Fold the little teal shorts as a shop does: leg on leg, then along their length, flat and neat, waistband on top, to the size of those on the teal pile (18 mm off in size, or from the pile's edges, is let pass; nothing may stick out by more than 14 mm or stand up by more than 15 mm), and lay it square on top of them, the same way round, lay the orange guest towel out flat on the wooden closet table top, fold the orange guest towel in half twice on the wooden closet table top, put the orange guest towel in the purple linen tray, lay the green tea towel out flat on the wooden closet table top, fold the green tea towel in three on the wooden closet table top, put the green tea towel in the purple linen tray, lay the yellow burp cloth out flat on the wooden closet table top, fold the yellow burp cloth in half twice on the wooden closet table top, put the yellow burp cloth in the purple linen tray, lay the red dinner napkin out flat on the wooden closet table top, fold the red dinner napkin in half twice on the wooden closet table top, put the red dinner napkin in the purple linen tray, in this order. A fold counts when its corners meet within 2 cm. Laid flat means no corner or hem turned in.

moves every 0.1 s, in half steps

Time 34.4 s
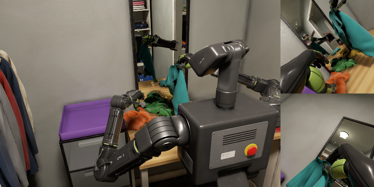C523 R550588542435550558464413534000t518547621i515562626m504556625r487552622l472553609e661614494 L493630511522582553469557424060t515491625i521416625m504416625r488415621l473413610e457659418

hold
hold
hold
hold
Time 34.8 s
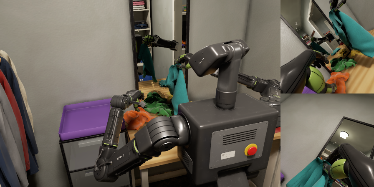C523 R550588542435550558464413534000t518547621i515562626m504556625r487552622l472553609e661614494 L493630511522582553469557424060t515491625i521416625m504416625r488415622l473413610e457659418

hold
hold
hold
hold
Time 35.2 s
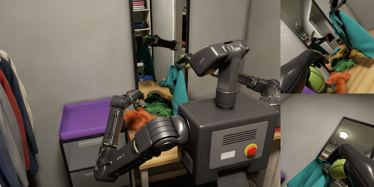C523 R550588542435550558464413534000t518547621i515562626m504556625r487552622l472553609e661614494 L493630511522582553469557424060t515491625i521416625m504416625r488415622l473413610e457659418

hold
hold
hold
hold
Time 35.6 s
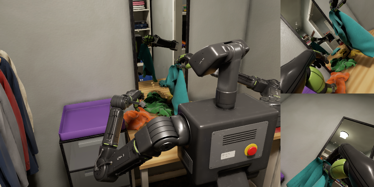C523 R550588542435550558464413534000t518547621i515562626m504556625r487552622l472553609e661614494 L493630511522582553469557424060t515491625i521416625m504416625r488415621l473413610e457659418

hold
hold
hold
L508494504498498494500r500501500
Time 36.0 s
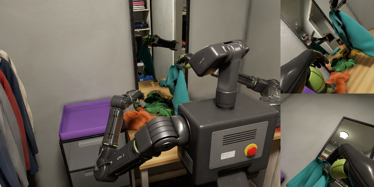C523 R550588542435550558464413534000t518547621i515562626m504556625r487552622l472553609e661614494 L493630511522582553470557424060t515491625i521416625m504416625r488415622l473413610e457659418

L513488511496494488500r500502500l500501500
L520482517491492481500t500495500i500503500m500502500
L527476523491490477500t500498500i500502500r500502500l500502500
L531474525490488473500t500494500i500504500m500502500
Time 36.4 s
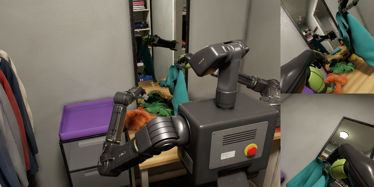C523 R550588542436550558464413534000t518547621i515562626m504556625r487552622l472553609e661614494 L498626515531581550483556419055t515488625i521418625m504417625r488417622l473415610e460659425

L531476522490488473500t500501500i500501500m499500500r500502500l500502500
L530476520490488473500t500496500i500502500m500501500
L528474522490488473500t500500499r500502500
L529474523490488473500t500495500i500503500m500502500
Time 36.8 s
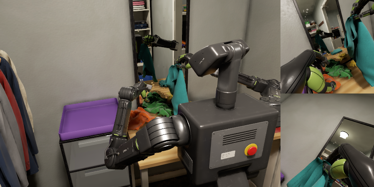C523 R550588542436550558464413534000t518547621i515562626m504556625r487552622l472553609e661614494 L505621521543577547502551414051t515485624i521420625m504418625r488419622l473417610e465658435

L531476525490488473500t500500499i500501500m500501500r500502500l500501500
L531476525491488474500t500501500m500502500e541498542
L529476523491488474500t500501500i500501500m500501500l500502500
L528476522490488473500m500502500
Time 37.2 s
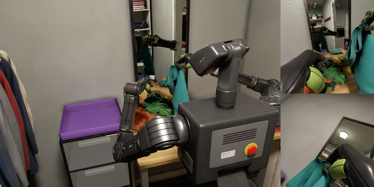C523 R550588542436549558464413534000t518547621i515562626m504556625r487552622l472553609e661614494 L512616526554571545519542411050t515485624i521421625m504420625r488420622l473418610e473658444

L528476522490488473500m500501500r500502500l500502500
L530476520490488473500t500495500i500503500m500502500
L530474520490486473500t500499500i500501500m500501500l500502500
L528476522488486474500t500495500i500503500m500502500
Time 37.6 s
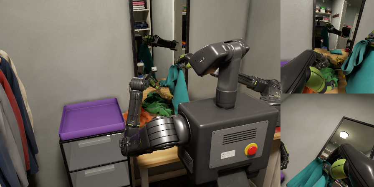C523 R550588542436550558464413534000t518547621i515562626m504556625r487552622l472553609e661614493 L518611532564562546536529411045t515483624i521423625m504422625r488422622l473420610e481656452

L528476522491488474500t500501500i500501500m500502500r500501500e523484528
L522480516492492479500i501500500e509484519
L514484509494494485500t500501500i500499500e503486510
L508492504497496492500e501494504
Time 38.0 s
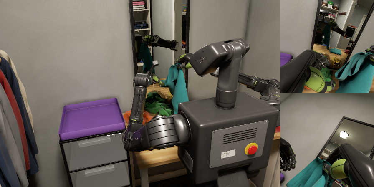C523 R551588542435549558464413534000t518547621i515562626m504556625r487552622l472553609e661614493 L523607535569556546544518412044t515483624i521424626m504423625r488423622l473421610e484653457

L502496499500498497500
R499498496
hold
hold
